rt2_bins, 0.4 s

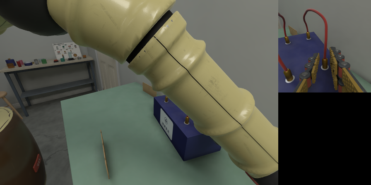R 815 -157 149, 45 84 -29, 88 -47 1, 24. Base. Camera 446 -440 433, 31 84 -43, 93 -37 -4

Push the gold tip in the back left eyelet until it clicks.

0 125 123 129 128 128 128 194 128 128 128
